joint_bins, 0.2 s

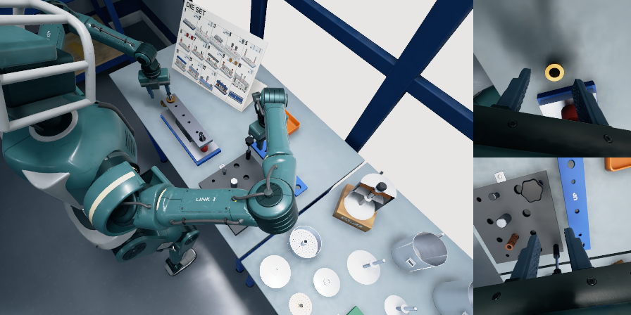R joints 119 50 -120 103 -74 79 -38, 461 -257 1051, 0 0 -100, 99 -11 0, 34. L joints 94 60 -112 120 81 -72 -66, 380 251 918, 1 0 -100, 81 -59 1, 57. Torso joints 441. Base. Camera 74 -529 1808, 33 34 -88, 73 -68 1

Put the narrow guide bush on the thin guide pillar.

128 128 128 128 128 128 128 78 122 124 126 124 123 133 131 132 128 128 128 128
